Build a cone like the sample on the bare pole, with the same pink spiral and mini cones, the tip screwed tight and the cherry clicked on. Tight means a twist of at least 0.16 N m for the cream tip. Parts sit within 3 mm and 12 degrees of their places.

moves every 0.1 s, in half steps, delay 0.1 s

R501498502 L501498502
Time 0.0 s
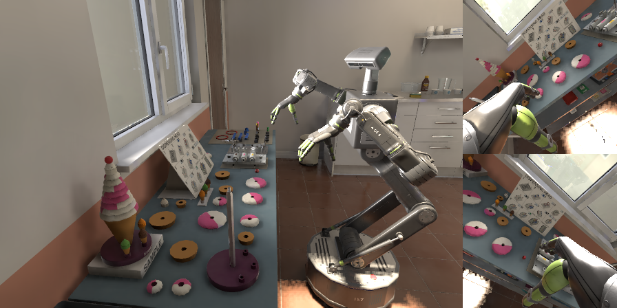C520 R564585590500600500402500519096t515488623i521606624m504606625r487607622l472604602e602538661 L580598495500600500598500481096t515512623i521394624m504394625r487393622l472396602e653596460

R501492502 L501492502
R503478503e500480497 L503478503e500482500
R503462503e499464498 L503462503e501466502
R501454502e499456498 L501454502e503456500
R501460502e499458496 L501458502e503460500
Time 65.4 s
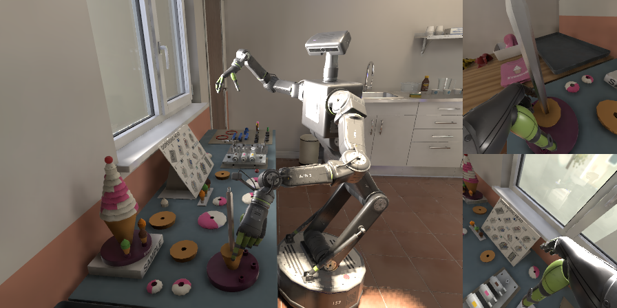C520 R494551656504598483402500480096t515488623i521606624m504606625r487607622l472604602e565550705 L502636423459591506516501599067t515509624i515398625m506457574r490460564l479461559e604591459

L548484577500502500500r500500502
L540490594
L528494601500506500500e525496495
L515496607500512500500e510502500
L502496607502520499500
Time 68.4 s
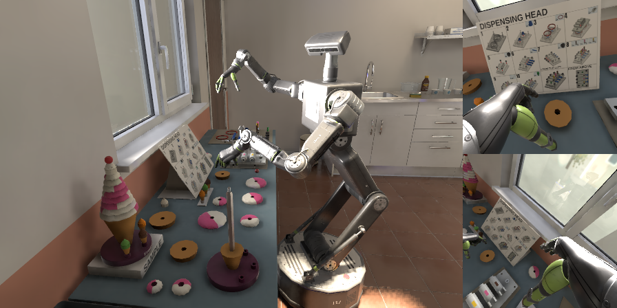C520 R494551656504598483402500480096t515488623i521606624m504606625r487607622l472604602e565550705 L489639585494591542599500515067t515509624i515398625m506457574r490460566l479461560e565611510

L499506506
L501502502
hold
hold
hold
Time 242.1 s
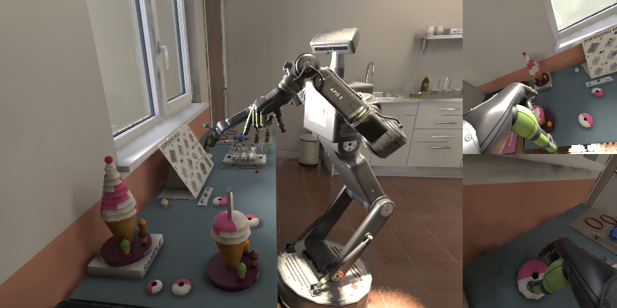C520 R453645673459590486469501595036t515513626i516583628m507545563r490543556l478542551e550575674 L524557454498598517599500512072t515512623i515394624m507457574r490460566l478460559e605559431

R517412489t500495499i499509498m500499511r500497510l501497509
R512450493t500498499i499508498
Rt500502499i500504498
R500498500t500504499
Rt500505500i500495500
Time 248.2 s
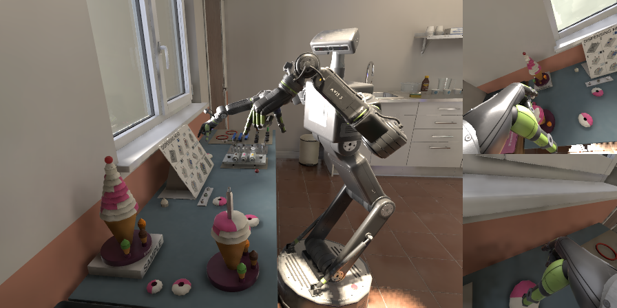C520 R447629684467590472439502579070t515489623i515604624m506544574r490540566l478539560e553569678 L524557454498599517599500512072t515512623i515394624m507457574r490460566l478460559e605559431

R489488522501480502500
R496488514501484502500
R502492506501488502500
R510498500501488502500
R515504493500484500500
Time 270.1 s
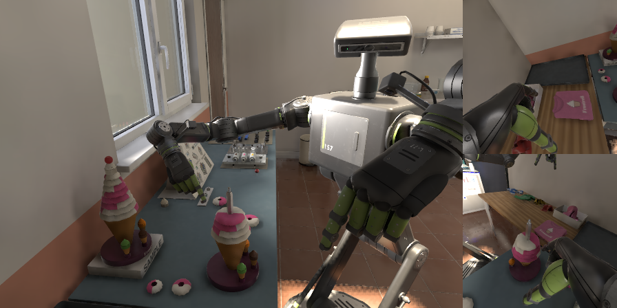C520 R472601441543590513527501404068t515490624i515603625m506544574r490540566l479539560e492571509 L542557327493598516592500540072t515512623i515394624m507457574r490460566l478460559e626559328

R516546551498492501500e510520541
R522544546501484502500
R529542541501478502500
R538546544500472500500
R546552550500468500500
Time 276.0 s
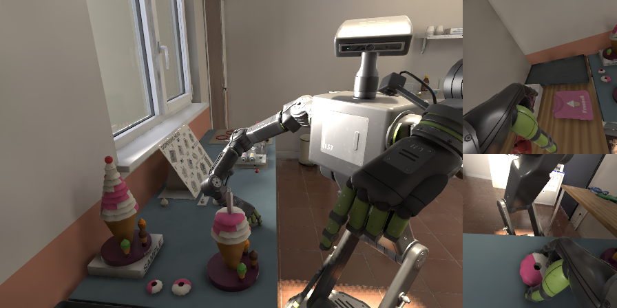C520 R513658484522590537585501447054t516499624i515594625m506544574r490540566l479539559e509591539 L542557327493598516592500540072t515512623i515394624m507457574r490460566l478460559e626559328

Rt499506500i500493500
Rt499506500i499493500
Rt500506501i500494501
Rt500511501i500489501m500500498r500500498l500500498
Rt501517500i501484500m500500497r500500497l501500497
R501502502t500517500i501483500m500500497
Rm500500497r500500497l501501498
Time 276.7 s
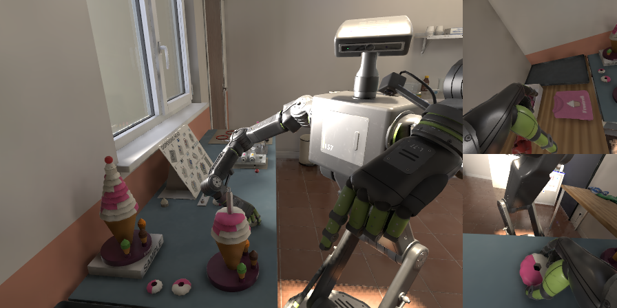C520 R513658485522590537585501447049t516503624i515589625m506544571r490540563l479539557e509591539 L542557327493598516592500540072t515512623i515394624m507457574r490460566l478460559e626559328

Rm500500497r500500497l500500498
Rm500500497l500500498
Rm500500497r500500497l500500498
hold
R501500502m500500497r500501497l500501498
R501492502
R501482502m500500497l500501498
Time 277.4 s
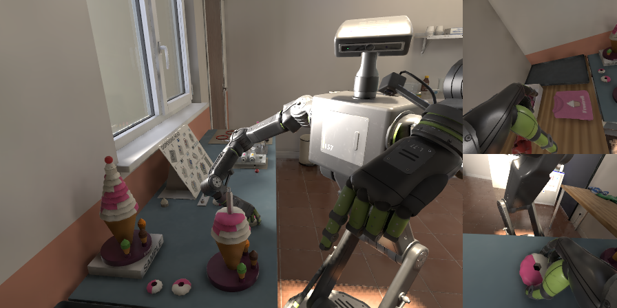C520 R513658485522590537585501447049t516503624i515589625m506544566r490540559l479540553e509591539 L542557327493598516592500540072t515512623i515394624m507457574r490460566l478460559e626559328

R497462497500502500500m500501498r499501498
R494444489500508500500
R492442484500518500500
R490446482499530498500r500502499l500501499
R487446477499542498500e501472523
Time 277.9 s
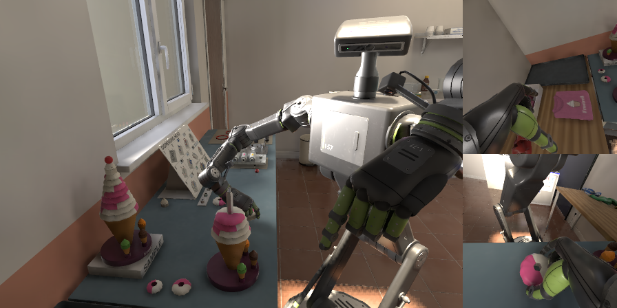C520 R512647482524590536581501441049t515503624i515589625m506545563r490542556l478541551e508587541 L542557327493598516592500540072t515512623i515394624m507457574r490460566l478460559e626559328

R484444474500550500500
R483442473502556499500
R482442468499558498500
R482442466499558498500
R481442464499558498500
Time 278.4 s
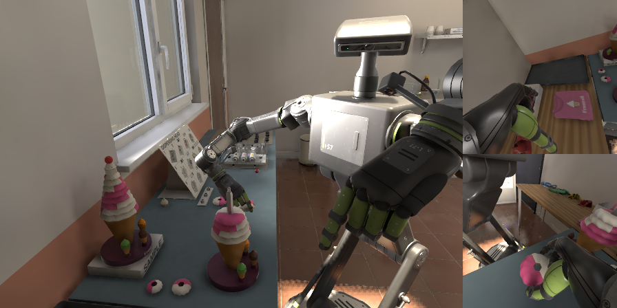C520 R507631472539590518540501408049t515503624i515589625m506545563r490543555l478542550e510579550 L542557327493598516592500540072t515512623i515394624m507457574r490460566l478460559e626558328

R480444462499558498500
R481446461500560500500
R482446463500560500500
R482446463499558498500
R483446460499558498500
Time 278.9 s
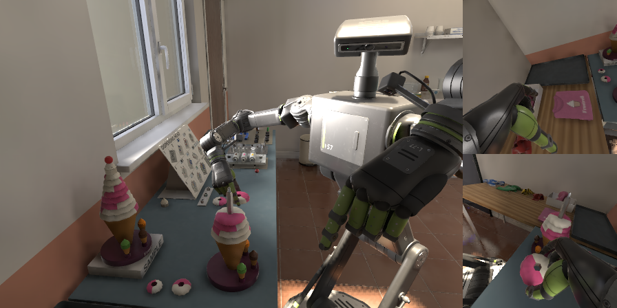C520 R501616460543590495484501401049t515503624i515589625m506545563r490543555l478542550e513572556 L542557327493598516592500540072t515512623i515394624m507457574r490460566l478460559e626559328

R483448460500558500500
R484450461500556500500
R487452462499554498500
R487450462499556498500
R487448462499556498500e471498464
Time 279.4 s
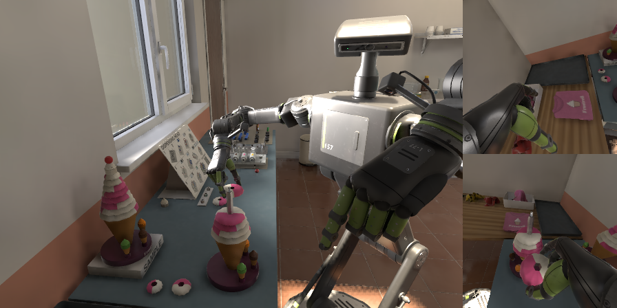C520 R496604450535590475440501420049t515503624i515589625m506545563r490543555l478542550e511569555 L542557327493598516592500540072t515512623i515394624m507457574r490460566l478460559e626559328

R487448462502558499500
R487448462502558499500t502516500
R486448465500556500500
R488452466500550500500
R490454469500538500500
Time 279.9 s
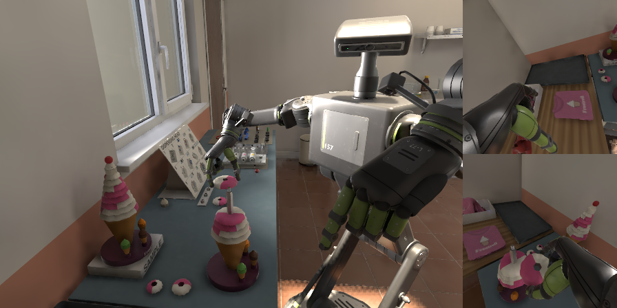C520 R491590438517590461407501462049t516503624i515589625m506545563r490543555l478542550e501570540 L542557327493598516592500540072t515512623i515394624m507457574r490460566l478460559e626559328

R491458474500528500500
R494468479500518500500
R495480488
R497490497
R498494501500500500500
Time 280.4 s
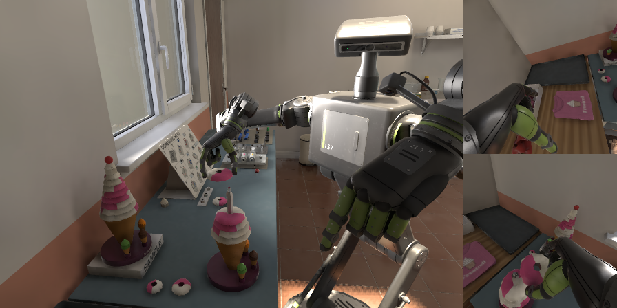C520 R488580431507590458401501485049t516503624i515589625m506545563r490543555l478542550e494567524 L542557327493598516592500540072t515512623i515394624m507457574r490460566l478460559e626559328

R501496502
hold
hold
hold
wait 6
R504498499
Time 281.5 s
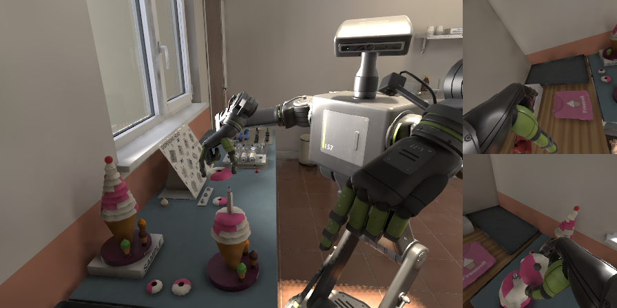C520 R488580430507590458401501485049t516503624i515589625m506545563r490543555l478542550e494567523 L542557327493598516592500540072t515512623i515394624m507457574r490460566l478460559e626559328

R509498492
R518500480501502502500
R523502471503502500500
R526502466503502500500
R526504468
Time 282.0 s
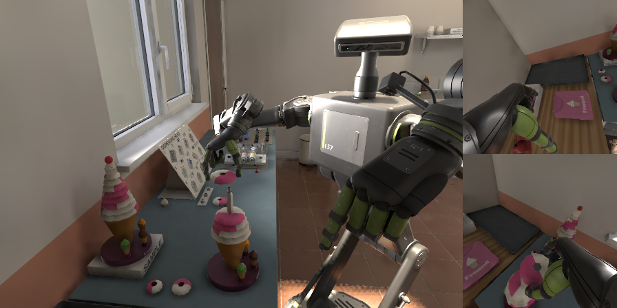C520 R492581425507591459401501486049t516503624i515589625m506545563r490543555l478542550e492567517 L542557327493598516592500540072t515512623i515394624m507457574r490460566l478460559e626559328

R519508479501500502500
R511512491501500502500e499500486
R504516499
R503518503
R501518504t500516500
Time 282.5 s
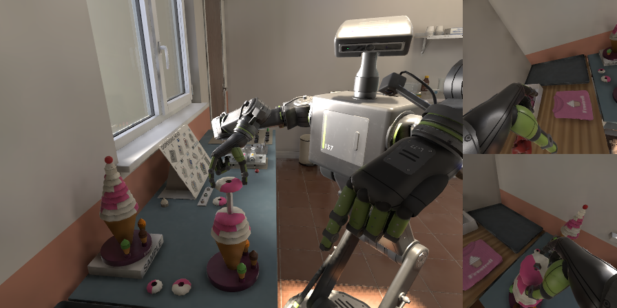C520 R495584420505591460401500486049t516503624i515589625m506545563r490543555l478542550e492568510 L542557327493598516592500540072t515512623i515394624m507457574r490460566l478460559e626559328

R501518502
R501520502
R503522503
R500528503
R500538503
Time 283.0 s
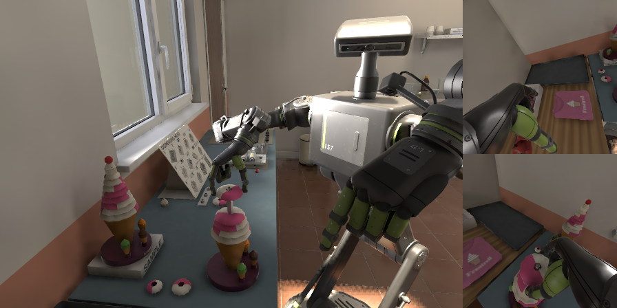C520 R495591420506591460401500486049t515503624i515589625m506545563r490543555l478542550e492571511 L542557327493598516592500540072t515512623i515394624m507457574r490460566l478460559e626559328

R500546503
R501548504
R501540504e506516511
R500528503
R500516503
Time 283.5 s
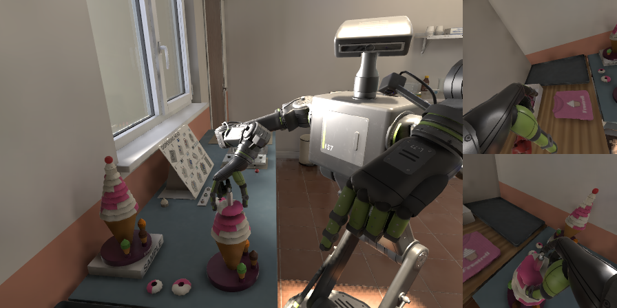C520 R495603420506591460401500486049t515503624i515589625m506545563r490543555l478542550e494577514 L542557327493598516592500540072t515512623i515394624m507457574r490460566l478460559e626559328

R500510503
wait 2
Rt500513500i500487500
R501498502t500505500i500495500
Rt500499500i500501500
Rt500497500i500503500
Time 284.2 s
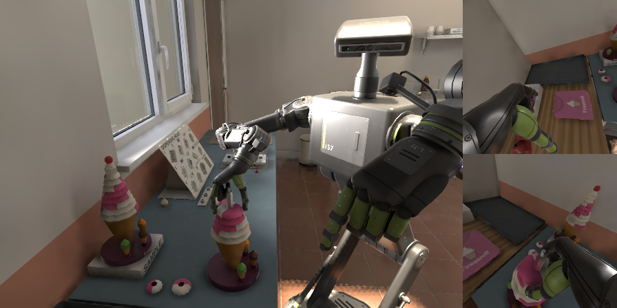C520 R495605420506591460401500486050t516502624i515589625m506545563r490543555l478542550e495579514 L542557327493598516592500540072t515512623i515394624m507457574r490460566l478460559e626559328

Rt500496500i500505500
Rt500493500i500509500m500499505r500499502l500499501
R501496504t500495500i500506500m500500506r500498506l501498505
R501490507t500498500m500500506r500498504l500498504
R497482513m500500506r500498507l501498506
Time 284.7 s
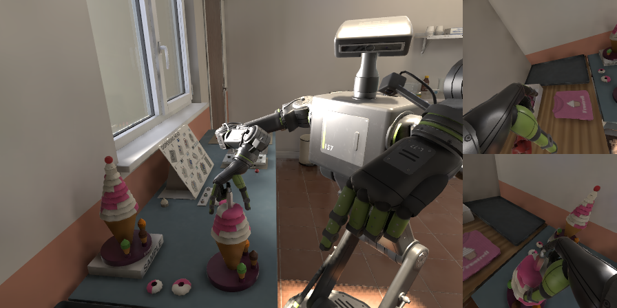C520 R495604421506591460401500486062t515494624i515599625m506544569r490541560l478540554e495578515 L542557327493598516592500540072t515512623i515394624m507457574r490460566l478460559e626559328

R489472522m500499505r500499505l500500503
R481466534r500499505l500500503
R467468548500494500500r500500502l500500502
R451476561500486500500m500500501
R439492571499478498500e531470607
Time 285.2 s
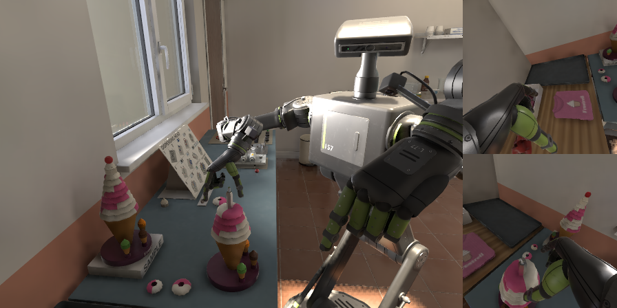C520 R487597431508592461402500481061t515495624i515598625m506543574r490540566l478539559e496573528 L542557327493598516592500540072t515512623i515394624m507457574r490460566l478460559e626559328

R435508579497472500500l501500501
R438522582497468500500
R443536582498468501500
R454548579498468501500
R465558578498468501500
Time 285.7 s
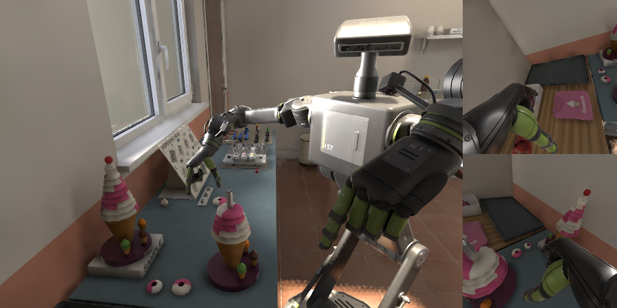C520 R472605453520591464412501453061t515495624i515598625m506543574r490540566l479539560e509567554 L542557327493598516592500540072t515512623i515394624m507457574r490460566l478460559e626559328

R475564577498470501500
R484566575498472501500
R494564572498472501500
R500560570500472500500
R503558570500470500500
